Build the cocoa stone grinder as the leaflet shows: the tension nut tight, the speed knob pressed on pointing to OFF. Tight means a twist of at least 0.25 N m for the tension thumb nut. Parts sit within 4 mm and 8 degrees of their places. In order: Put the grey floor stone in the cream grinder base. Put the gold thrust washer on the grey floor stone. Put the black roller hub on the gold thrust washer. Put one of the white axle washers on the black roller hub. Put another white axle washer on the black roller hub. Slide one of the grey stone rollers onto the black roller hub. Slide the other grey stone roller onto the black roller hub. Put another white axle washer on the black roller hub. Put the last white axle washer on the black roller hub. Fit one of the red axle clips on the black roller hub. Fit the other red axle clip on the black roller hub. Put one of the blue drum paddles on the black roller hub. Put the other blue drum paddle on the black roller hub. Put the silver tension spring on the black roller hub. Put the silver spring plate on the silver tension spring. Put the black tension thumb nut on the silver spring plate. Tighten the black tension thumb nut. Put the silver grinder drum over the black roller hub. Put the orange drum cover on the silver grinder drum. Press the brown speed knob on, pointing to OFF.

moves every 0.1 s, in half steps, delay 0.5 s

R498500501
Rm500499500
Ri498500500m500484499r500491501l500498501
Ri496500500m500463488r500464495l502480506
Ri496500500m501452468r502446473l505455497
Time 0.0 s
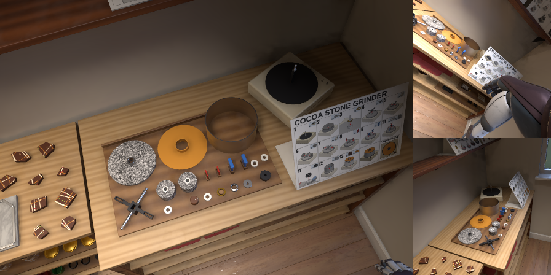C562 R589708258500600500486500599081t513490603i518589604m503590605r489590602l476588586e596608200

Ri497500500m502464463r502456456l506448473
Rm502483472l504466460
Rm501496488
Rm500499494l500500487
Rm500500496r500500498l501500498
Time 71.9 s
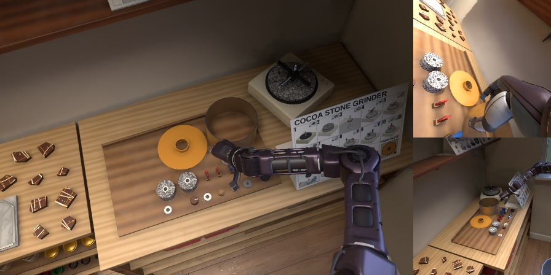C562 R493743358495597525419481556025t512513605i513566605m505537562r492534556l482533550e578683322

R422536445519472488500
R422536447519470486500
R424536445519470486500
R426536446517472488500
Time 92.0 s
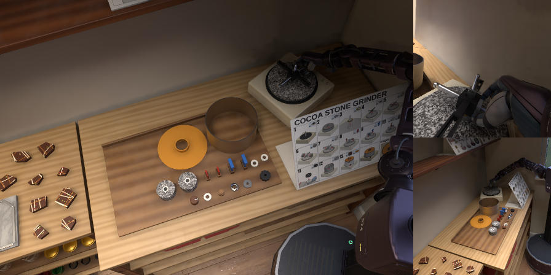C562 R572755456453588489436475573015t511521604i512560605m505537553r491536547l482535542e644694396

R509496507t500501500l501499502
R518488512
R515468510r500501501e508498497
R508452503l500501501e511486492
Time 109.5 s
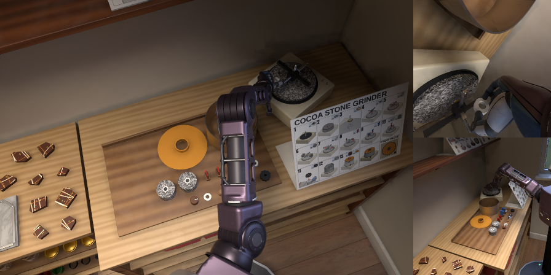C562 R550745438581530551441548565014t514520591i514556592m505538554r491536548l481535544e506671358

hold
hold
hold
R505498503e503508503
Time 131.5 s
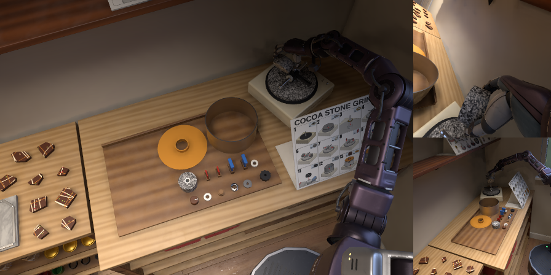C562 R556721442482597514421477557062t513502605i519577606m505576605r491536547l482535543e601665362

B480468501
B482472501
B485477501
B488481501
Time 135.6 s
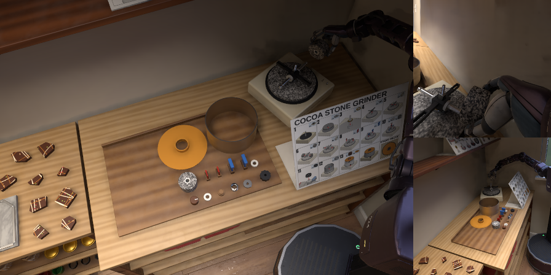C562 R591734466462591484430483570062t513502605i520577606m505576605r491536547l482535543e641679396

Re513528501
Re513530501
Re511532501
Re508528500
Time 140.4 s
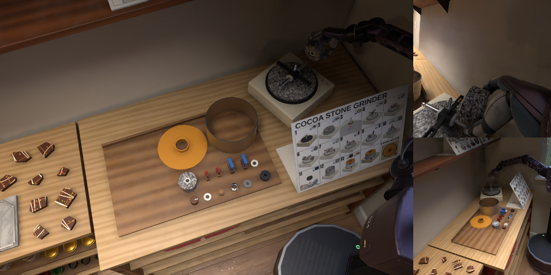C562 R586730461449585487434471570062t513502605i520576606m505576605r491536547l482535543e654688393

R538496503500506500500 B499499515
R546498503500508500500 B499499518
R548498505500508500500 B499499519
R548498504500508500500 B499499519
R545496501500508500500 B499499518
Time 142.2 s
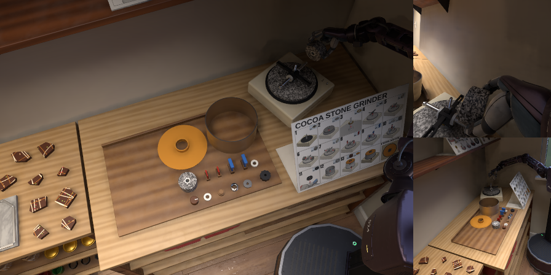C562 R586730461450585487434472570062t513502605i520576606m505576605r491536547l482535543e651684392

Re472472504
Re470474504
Re466474505
Re464474505
Re460476506
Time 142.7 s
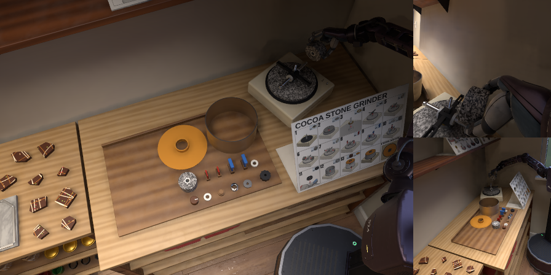C562 R586730461450585487434472570062t513502605i520576606m505576605r491536547l482535543e649682392

Re458478506
Re454482506
Re452484507
Re450488507
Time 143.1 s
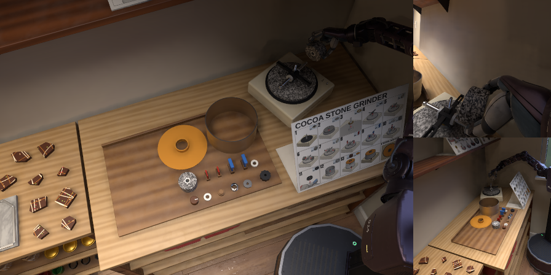C562 R586730461450585487434472570062t513502605i520576606m505576605r491536547l482535543e643676393

hold
hold
hold
R505510507498506502500
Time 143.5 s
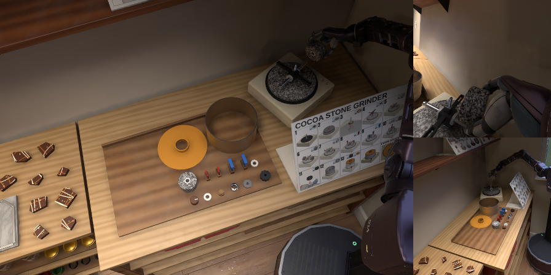C562 R586730461450586487434472570062t513502605i520576606m505576605r491536547l482535543e635670393

R506524517497510505500
R510536527495514507500
R512540531495516509500
R512542531495518509500
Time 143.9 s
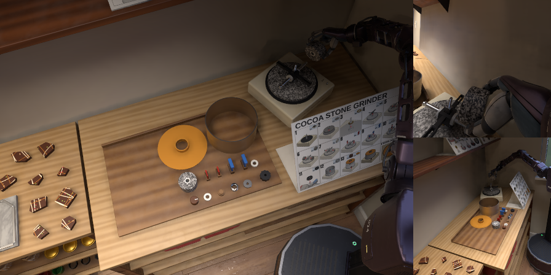C562 R586730461450586487434472570062t513502605i520576606m505576605r491536547l482535543e629668393

R512544527495516509500
R509544519497512506500
R503542510
R502538502
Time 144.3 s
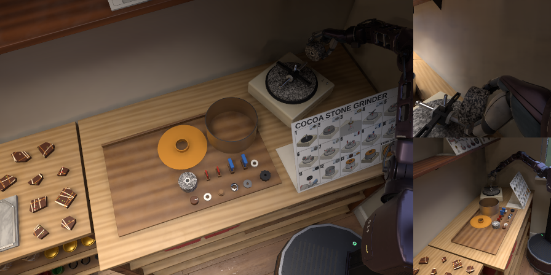C562 R587735464447584488439472574062t513502605i520576606m505576605r491536547l482535543e630673396

R502538498500502500500
R501532496
R499524496
R499512496
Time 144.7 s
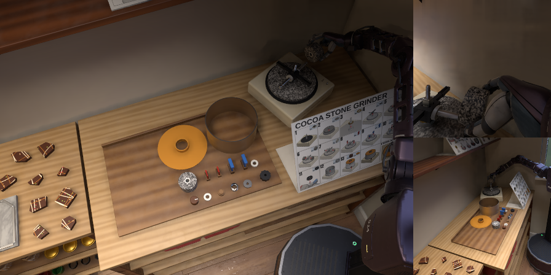C562 R589744471441580491449472581062t513502605i520576606m505576605r491536547l482535543e632684399

hold
hold
hold
hold
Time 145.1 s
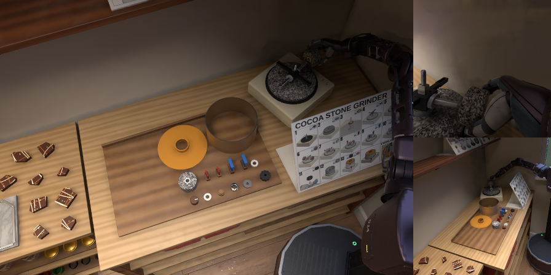C562 R589753471440580491450472582062t513502605i520576606m505576605r491536547l482535543e633691400

R497496496500498502500
R493494495499496504500
R488496490
R486496484
R490496485500500502500
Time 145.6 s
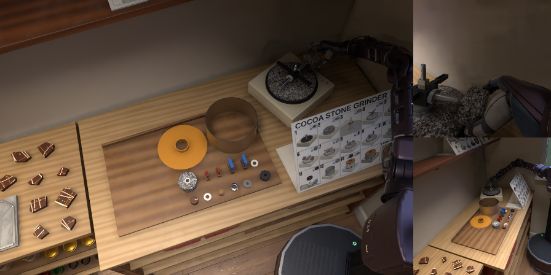C562 R589755471440580491450472582062t513502605i520576606m505576605r491536547l482535543e633693400

hold
hold
hold
hold
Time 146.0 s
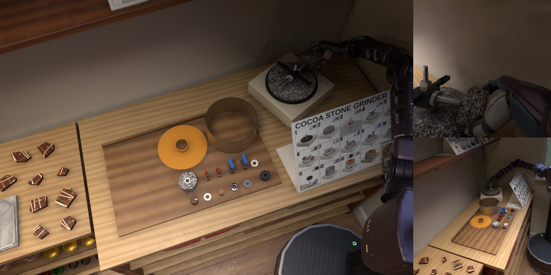C562 R588755471439579490449472581062t513502605i520576606m505576605r491536547l482535543e633694400

R501496490e492496503
R504496483
R503496479498500500500
R501494480
R496496482498496500500
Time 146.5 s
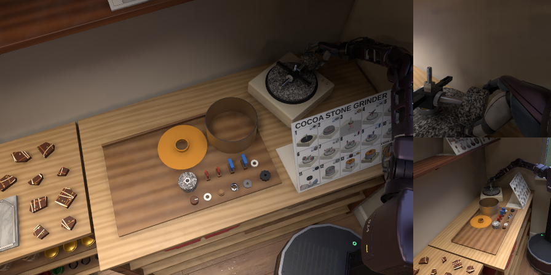C562 R587755470439578490450471581062t513502605i520576606m505576605r491536547l482535543e633693400

R488496488500494500500
R482496488500492500500
R480496485500490500500
R477496481
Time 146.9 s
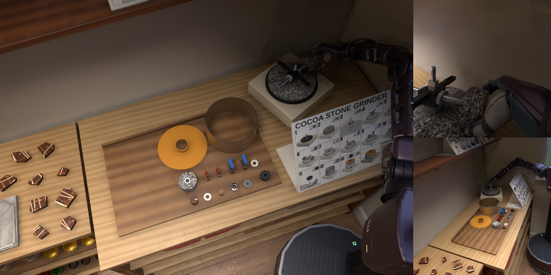C562 R587755468438578489450471582062t513502605i520576606m505576605r491536547l482535543e632690400

R473496478500496502500
R473494478
R475494477
R481494482
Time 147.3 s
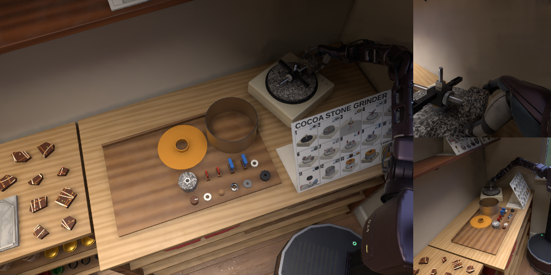C562 R586755465439578487447472580062t513502605i520576606m505576605r491536547l482535543e632689400

R488496490
hold
R499496494
hold
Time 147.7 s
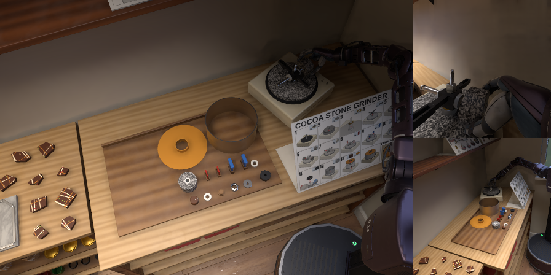C562 R581755462439578485444472578062t513502605i520576606m505576605r491536547l482535543e631688400

hold
R499498496t502518499i499491500m500490499
Rt501506500i500497500m500497500
Rt500499500i500501500m500501500
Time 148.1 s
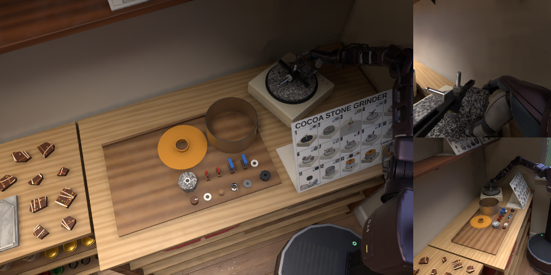C562 R578755460439578485444472578062t512502604i520576606m505576605r491536547l482535543e631686399

Rt500497500i500503500m500503500
R499496496t500496500i500505500m500505500
Rt501491499i500509500m500512500r500499504l500500502
Ri500506500m500510500r500499503l500499502
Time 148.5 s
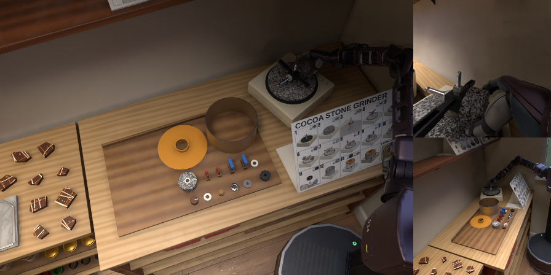C562 R578755460439578485444472578062t512501604i519576606m505576605r491536547l482535543e632686399

Rt501495500i500504500m500506500r500498506l501498505
Ri500502500r500500503l500499503
Rr500500503
R501498496r500500502l500500501
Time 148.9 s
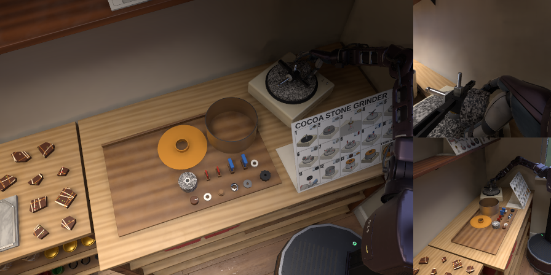C562 R577754459439577485444471578068t511498604i519579606m505579605r491536547l482535543e631686399

R510488499l501500501
R516474502l501500501
R518460501r500500501l500500501
R516452500l500500501
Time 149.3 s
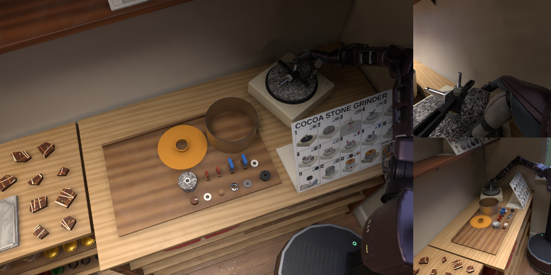C562 R577754459439578485444471578081t512490604i520586605m505588606r491534553l482533547e631686399

R508464499l500500501
hold
Rl500500501
hold
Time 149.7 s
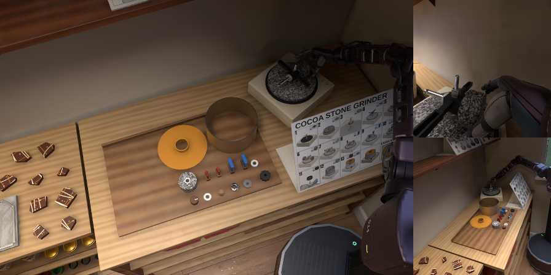C562 R579752460439578485444471578081t513491604i520587605m505588606r491534554l482533548e631685399

hold
hold
R493476477495500497500
R484450456491502495500l501500500
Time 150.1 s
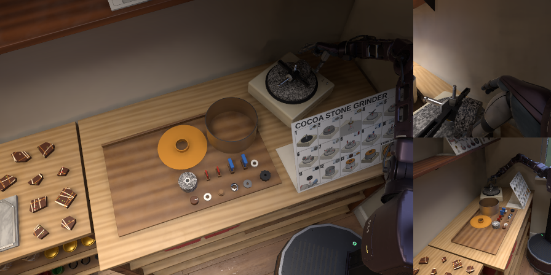C562 R581746460439578485444471578081t513491604i520587605m505588606r491534555l482533549e631680398

R479428438489502495500
R476422427485502496500
R470438415481502495500e475410451
R465464406479502493500e471424454
R465502406479502493500
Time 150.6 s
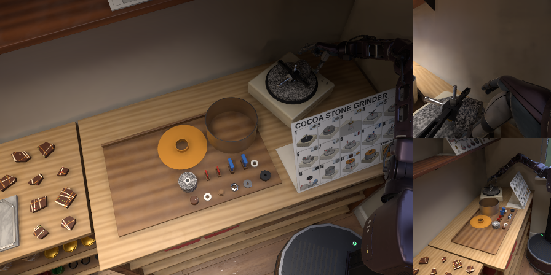C562 R581745459439578484444473578081t513491604i520587605m505588606r491534555l482533550e631677397

R467534412479502493500
R474548427483502494500
R480544442487500496500
R487526465492500497500
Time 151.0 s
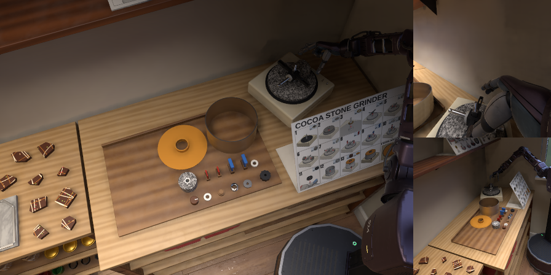C562 R577732447441578479445481581081t513491604i520587605m505588606r491534555l482533550e628658388

hold
hold
hold
hold
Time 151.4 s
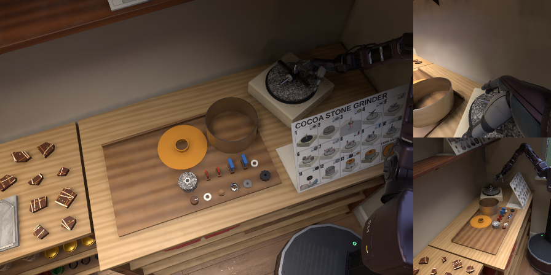C562 R571734428445577469446495584081t513491604i520587605m505588606r491534555l482533550e627652383

hold
hold
R500500500
hold
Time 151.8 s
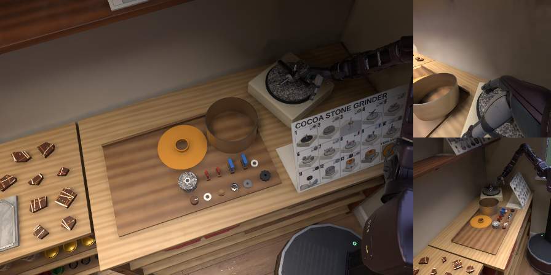C562 R569738423446577465447500585081t513491604i520587605m505588606r491534555l482533550e628653384

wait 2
B502501505
B507504518
B513509536
B518512550
B521514559
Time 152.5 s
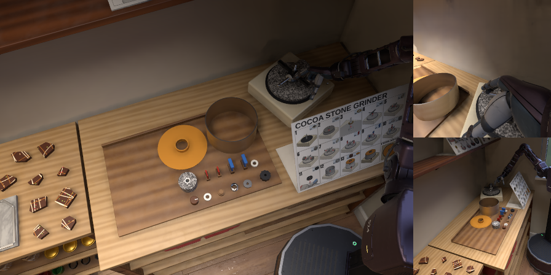C562 R569738423446577465446500584081t513491604i520587605m505588606r491534555l482533550e628653384

B522515561
B520514555
B515510541
B508506524
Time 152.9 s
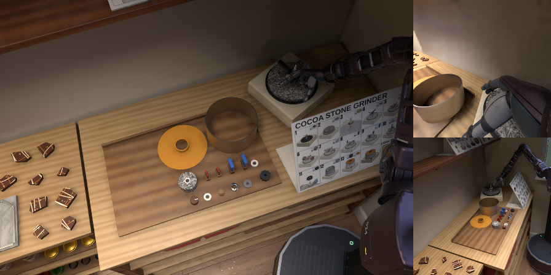C562 R563738421447576463443500582081t513491604i520587605m505588606r491534555l482533550e619653383

B504502512
B507502516
B514504533
B521506549
